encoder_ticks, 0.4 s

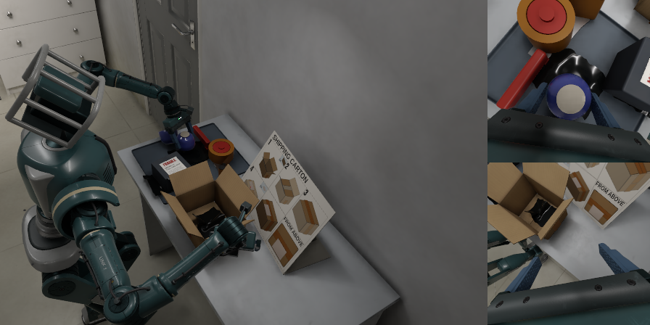R joints 76 89 -58 102 112 -87 -41, 412 -411 259, 25 39 -88, 84 -54 0, 110. L joints 81 65 -95 99 97 -55 -31, 490 275 67, 21 -37 -91, -87 -49 0, 79. Torso joints 352. Base. Camera 65 -1091 1327, 33 64 -70, 91 -41 5
2915,3057,1384,3203,3325,1060,1577,110,2970,2793,965,3180,3149,1420,1696,79,352,0,0,2048

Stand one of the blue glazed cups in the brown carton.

2919,3034,1387,3200,3323,1042,1642,106,3078,2832,1012,3281,3190,1299,1788,73,354,0,0,2048
